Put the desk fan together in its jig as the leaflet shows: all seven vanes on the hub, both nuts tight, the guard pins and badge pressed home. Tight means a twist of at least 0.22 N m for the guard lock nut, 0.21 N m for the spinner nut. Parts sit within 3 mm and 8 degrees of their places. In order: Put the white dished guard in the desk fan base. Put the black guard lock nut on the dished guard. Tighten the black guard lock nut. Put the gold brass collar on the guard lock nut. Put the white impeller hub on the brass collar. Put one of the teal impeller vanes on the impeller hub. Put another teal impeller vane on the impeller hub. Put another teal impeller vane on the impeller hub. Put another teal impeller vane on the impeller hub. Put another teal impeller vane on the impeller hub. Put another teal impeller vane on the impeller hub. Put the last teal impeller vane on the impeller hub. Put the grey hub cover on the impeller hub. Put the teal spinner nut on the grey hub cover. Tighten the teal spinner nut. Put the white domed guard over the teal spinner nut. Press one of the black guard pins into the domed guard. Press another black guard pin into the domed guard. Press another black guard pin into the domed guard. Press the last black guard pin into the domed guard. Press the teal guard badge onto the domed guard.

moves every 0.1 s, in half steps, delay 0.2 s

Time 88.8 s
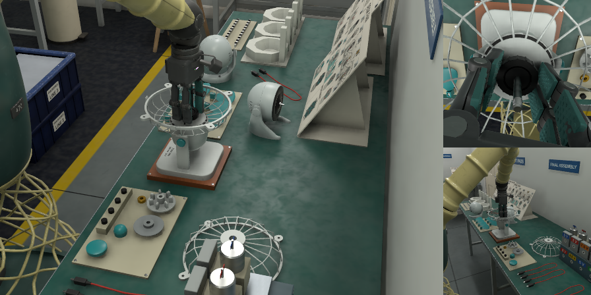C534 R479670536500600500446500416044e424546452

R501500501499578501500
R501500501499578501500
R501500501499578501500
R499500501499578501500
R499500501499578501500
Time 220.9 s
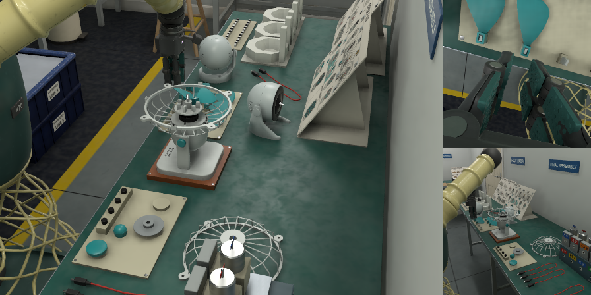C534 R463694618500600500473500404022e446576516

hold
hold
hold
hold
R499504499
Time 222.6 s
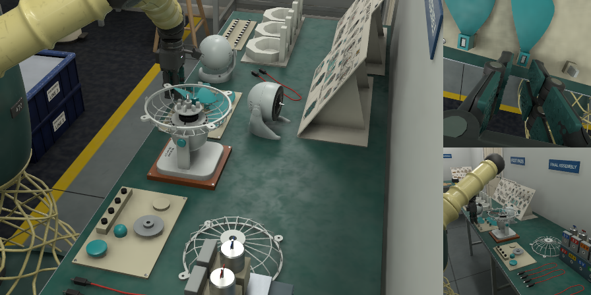C534 R463702617500600500474500404022e450582514

R500498500
R499496501
hold
hold
R500500500500500500495
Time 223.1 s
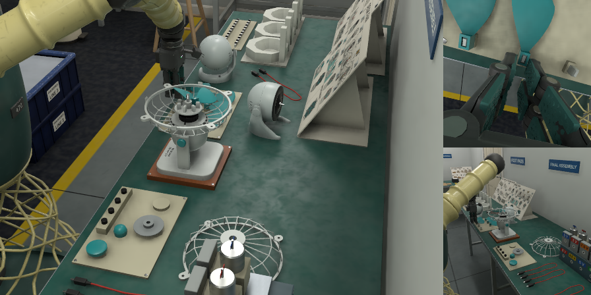C534 R463701617500600500474500404014e450582514

hold
R500500500500500500497
R500500500500500500495
R500500500500500500495
hold
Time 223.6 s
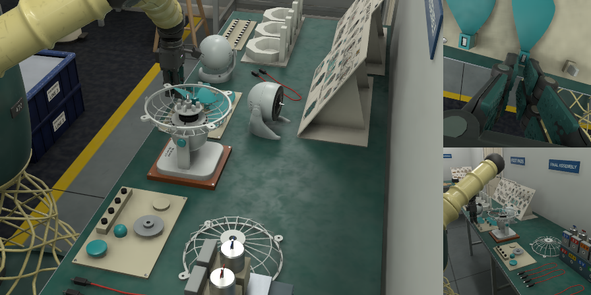C534 R463701617500600500473500404010e450582514

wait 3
R500498500
R500496500
R500492500
R500490500
R500488500
R500488500
R497488500
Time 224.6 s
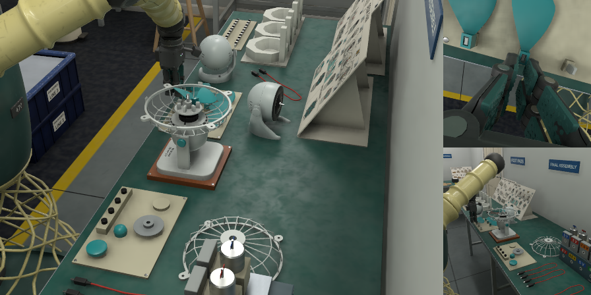C534 R463699617500600500473500404010e450581514

R497488500
R499488501
R500486500
R500488500
R500494500
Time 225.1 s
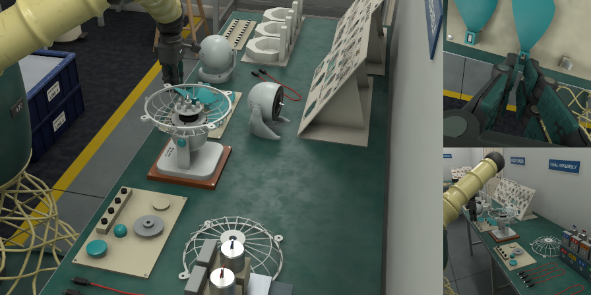C534 R463697617500600500473500404010e449580513

hold
hold
R500490500
R500476500
R500462500
R500452497
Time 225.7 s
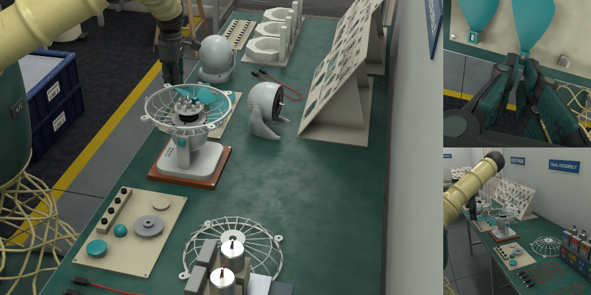C534 R463693617500600500473500404010e448578512

R499442487
R500432476
R500424467
R502418463
R502416460
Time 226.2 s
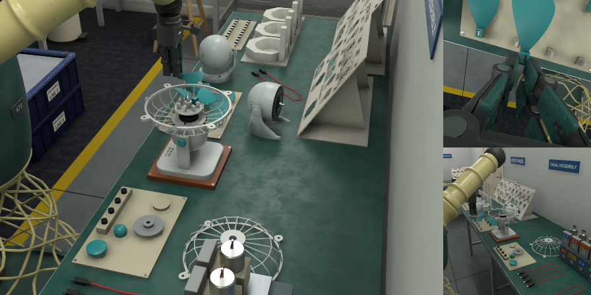C534 R463678613500600500474500404010e445569503

R505418458
R508430449499498501500
R511446438499496501500
R518466424499494501500
R520480415499492501500
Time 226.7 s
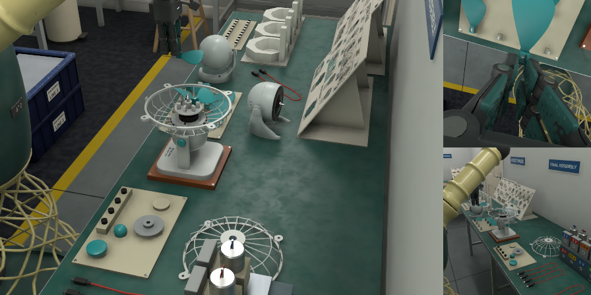C534 R464658602500600500474500403010e442561491

R516486410499492501500
R514484409500492500500
R517480409500492500500
R518480410499492501500
R520488412499492501500
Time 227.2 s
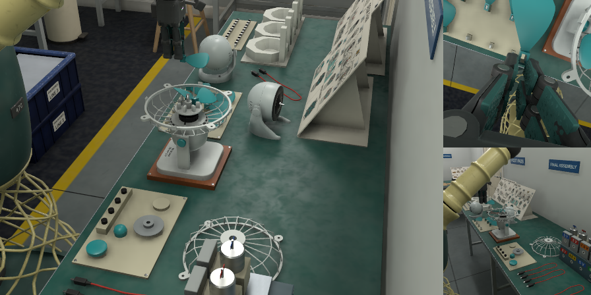C534 R469651577500600501482501402010e438559462

R523494412497492500500
R527498411497494500500
R531502412500494500500
R525504420500494500500
R519506432499494501500
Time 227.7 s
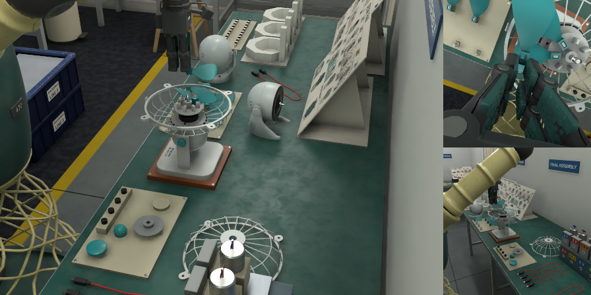C534 R474649554500600500488500401010e434561445

R512510451497494500500
R509516468
R504520483
R502520493
R500514500
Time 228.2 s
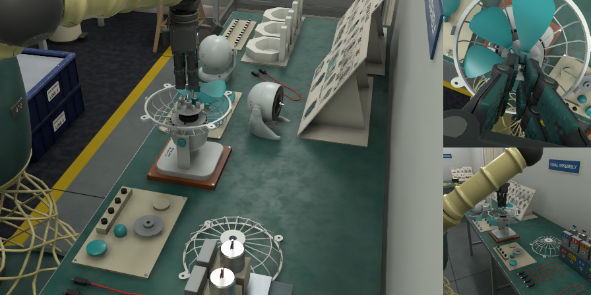C534 R479651537500600500493500400010e431565431

hold
hold
hold
hold
R500502500
R499504499
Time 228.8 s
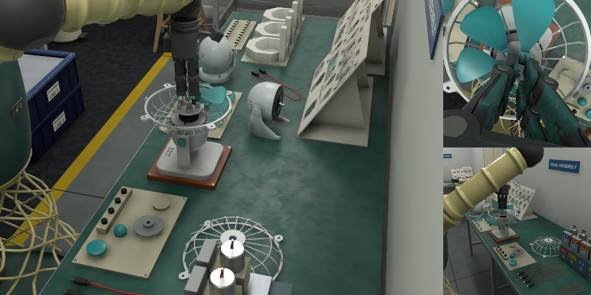C534 R479654537500600499493499400010e431566431

R499506499
R497506500
R497506500
R500504500
R501504501
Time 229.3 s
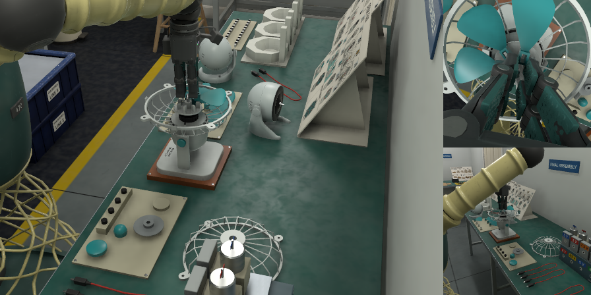C534 R479656536500600499493499400010e432566431

hold
hold
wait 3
R500502500
hold
R499504501
